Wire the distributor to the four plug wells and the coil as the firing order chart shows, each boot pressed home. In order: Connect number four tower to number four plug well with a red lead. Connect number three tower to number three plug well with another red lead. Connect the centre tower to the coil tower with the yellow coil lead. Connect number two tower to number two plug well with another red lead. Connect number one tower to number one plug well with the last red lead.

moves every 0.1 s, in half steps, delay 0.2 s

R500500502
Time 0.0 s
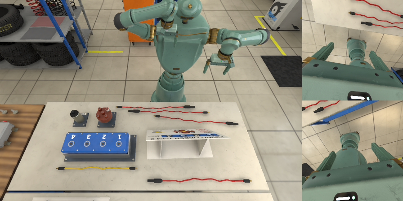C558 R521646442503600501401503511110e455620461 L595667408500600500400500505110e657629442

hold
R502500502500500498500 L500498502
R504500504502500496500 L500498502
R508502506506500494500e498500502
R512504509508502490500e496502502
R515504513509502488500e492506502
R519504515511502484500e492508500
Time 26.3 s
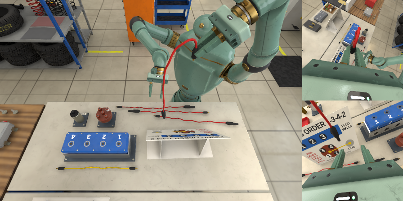C558 R506667361491571431401504517050e477625463 L533578341430568479471499596016e604603361

hold
hold
hold
hold
hold
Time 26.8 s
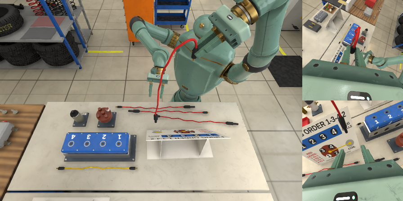C558 R506667361491571431401504517050e477625463 L533578341430568479471499596016e604603361

hold
hold
hold
hold
hold
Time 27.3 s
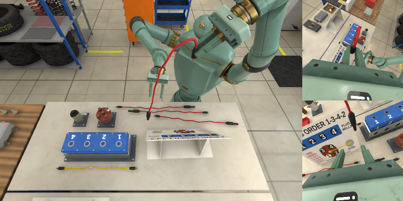C558 R506667361491571431401504517050e477625463 L533578341430568479471499596016e604603361

hold
hold
hold
hold
hold
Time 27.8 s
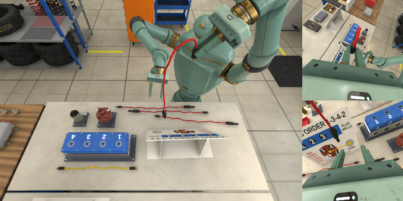C558 R506667361491571431401504517050e477625463 L533578341430568479471499596016e604603361

hold
hold
hold
hold
hold
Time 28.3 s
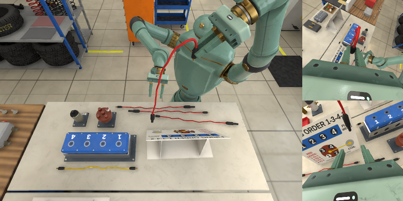C558 R506667361491571431401504517050e477625463 L533578341430568479471499596016e604603361

hold
hold
hold
hold
hold
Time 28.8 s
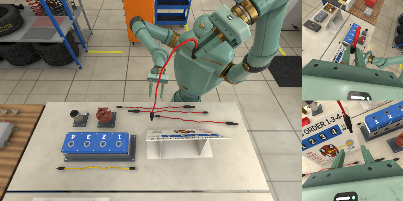C558 R506667361491571431401504517050e477625463 L533578341430568479471499596016e604603361

hold
hold
hold
hold
hold
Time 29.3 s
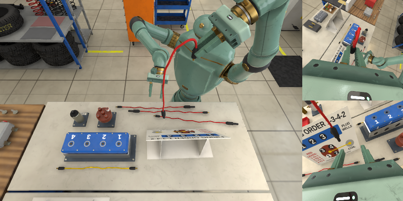C558 R506667361491571431401504517050e477625463 L533578341430568479471499596016e604603361

hold
hold
hold
hold
hold
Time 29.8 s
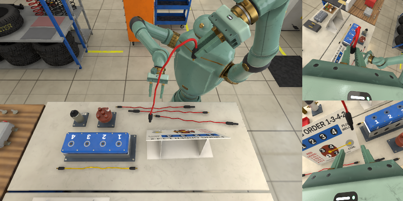C558 R506667361491571431401504517050e477625463 L533578341430568479471499596016e604603361

hold
hold
hold
hold
hold
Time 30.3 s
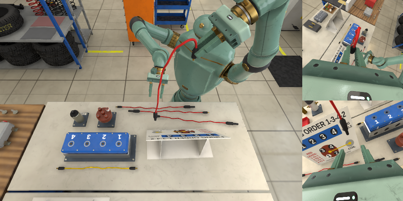C558 R506667361491571431401504517050e477625463 L533578341430568479471499596016e604603361

hold
hold
R510502490502500500500
R523508479
R540514462504500500500 L502498500
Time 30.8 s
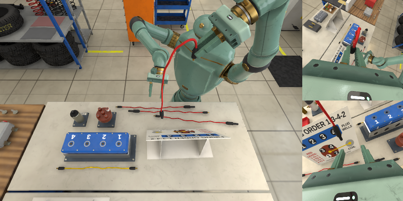C558 R506667361491571431401504517050e477625463 L533578341430568479471499596016e604603361

R548518452506500498500
R546518454506500498500
R538514466504500500500
R523506481502500500500
R510502492
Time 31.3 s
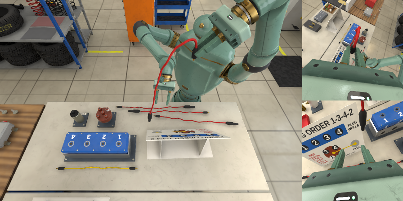C558 R516671351492575434402504517050e484625449 L533578341430568479471499596016e603603361

hold
hold
hold
hold
hold
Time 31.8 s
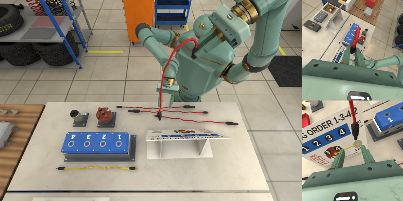C558 R519673348492575435402504517050e486625446 L533578341430568479471499596016e603603361

hold
hold
hold
hold
hold
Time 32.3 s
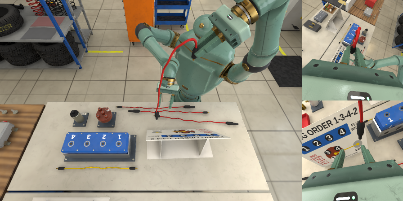C558 R519673348492575435402504517050e486625446 L533578341430568479471499596016e603603361

hold
hold
hold
hold
hold
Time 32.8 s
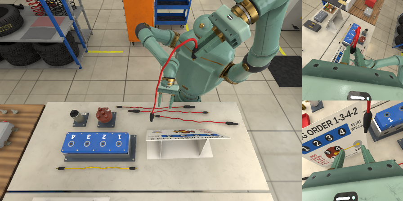C558 R519672348492575435402504517050e486625446 L533578341430568479471499596016e603603361

hold
hold
hold
hold
hold
